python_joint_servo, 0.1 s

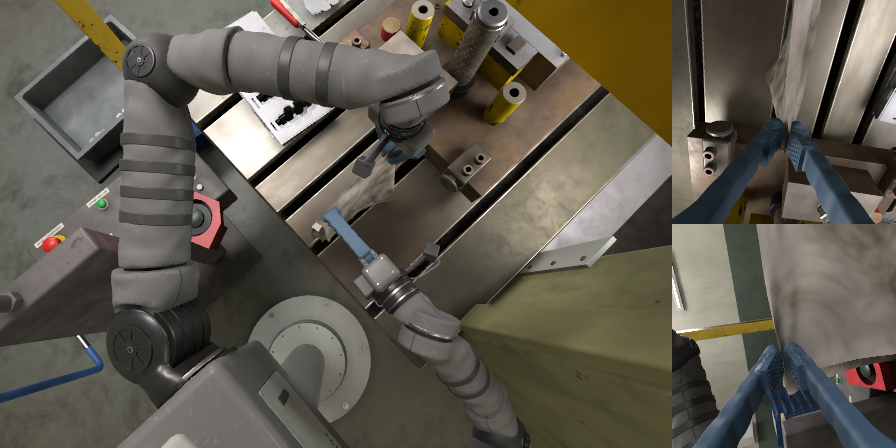R joints 47 13 -58 127 69 -60 -72, 352 216 259, 8 97 -24, 7 -25 -97, 2. L joints 111 48 -95 104 -116 116 18, 517 234 263, 8 0 -100, 0 100 0, 3. Camera 259 110 947, 13 14 -98, 74 -68 0
right.servo_j([0.821, 0.232, -1.017, 2.223, 1.212, -1.050, -1.252])
right.gripper.move(0.002)
left.servo_j([1.940, 0.841, -1.651, 1.823, -2.028, 2.025, 0.308])
left.gripper.move(0.003)

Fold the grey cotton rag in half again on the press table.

right.servo_j([0.768, 0.158, -1.034, 2.179, 1.099, -0.998, -1.283])
right.gripper.move(0.005)
left.servo_j([1.959, 0.902, -1.664, 1.838, -2.042, 2.024, 0.259])
left.gripper.move(0.005)
